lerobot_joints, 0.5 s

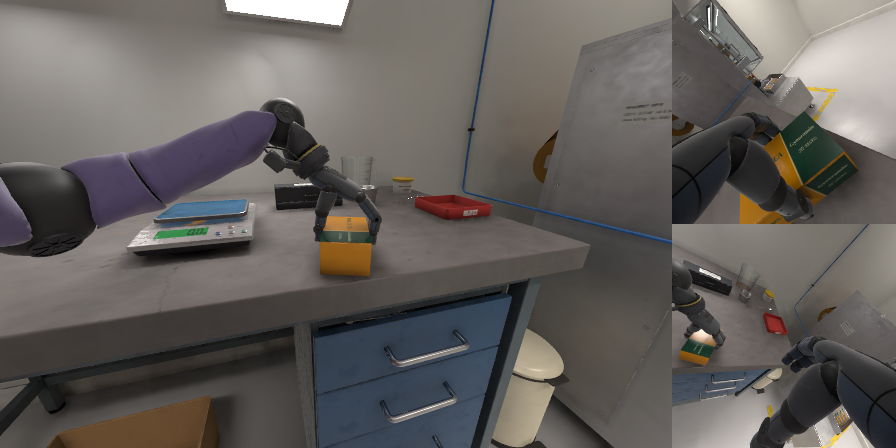R joints 126 11 -76 102 -98 103 -91, 445 11 318, 0 0 -100, 100 0 0, 83, tips 17 -11 104, 26 92 107, 7 92 107. L joints 59 36 -35 86 75 -81 -33, 583 220 45, 1 0 -100, -45 89 -1, 72, tips 17 1 106, 26 -86 107, 7 -86 107. Torso joints 279. Camera 247 47 190, 83 47 -32, 49 -87 0
{"right_j1.pos": 125.6, "right_j2.pos": 11.3, "right_j3.pos": -76.5, "right_j4.pos": 102.4, "right_j5.pos": -97.6, "right_j6.pos": 103.3, "right_j7.pos": -91.0, "right_grip.pos": 100, "right_thumb_x.pos": 16.7, "right_thumb_y.pos": -10.7, "right_thumb_z.pos": 104.2, "right_index_x.pos": 26.3, "right_index_y.pos": 91.7, "right_index_z.pos": 106.6, "right_middle_x.pos": 7.2, "right_middle_y.pos": 91.7, "right_middle_z.pos": 106.6, "left_j1.pos": 59.1, "left_j2.pos": 35.6, "left_j3.pos": -35.5, "left_j4.pos": 86.5, "left_j5.pos": 74.5, "left_j6.pos": -80.7, "left_j7.pos": -32.9, "left_grip.pos": 87, "left_thumb_x.pos": 16.7, "left_thumb_y.pos": 1.5, "left_thumb_z.pos": 106.1, "left_index_x.pos": 26.3, "left_index_y.pos": -86.2, "left_index_z.pos": 106.7, "left_middle_x.pos": 7.2, "left_middle_y.pos": -86.2, "left_middle_z.pos": 106.7, "t1.pos": 279.0}

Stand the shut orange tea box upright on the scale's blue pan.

{"right_j1.pos": 125.6, "right_j2.pos": 11.3, "right_j3.pos": -76.5, "right_j4.pos": 102.4, "right_j5.pos": -97.6, "right_j6.pos": 103.3, "right_j7.pos": -91.0, "right_grip.pos": 100, "right_thumb_x.pos": 16.7, "right_thumb_y.pos": -10.7, "right_thumb_z.pos": 104.3, "right_index_x.pos": 26.3, "right_index_y.pos": 91.7, "right_index_z.pos": 106.6, "right_middle_x.pos": 7.2, "right_middle_y.pos": 91.7, "right_middle_z.pos": 106.6, "left_j1.pos": 62.1, "left_j2.pos": 40.3, "left_j3.pos": -31.9, "left_j4.pos": 91.3, "left_j5.pos": 74.7, "left_j6.pos": -84.6, "left_j7.pos": -22.6, "left_grip.pos": 69, "left_thumb_x.pos": 16.7, "left_thumb_y.pos": -7.1, "left_thumb_z.pos": 107.3, "left_index_x.pos": 26.3, "left_index_y.pos": -77.2, "left_index_z.pos": 107.6, "left_middle_x.pos": 7.2, "left_middle_y.pos": -81.0, "left_middle_z.pos": 106.8, "t1.pos": 279.1}
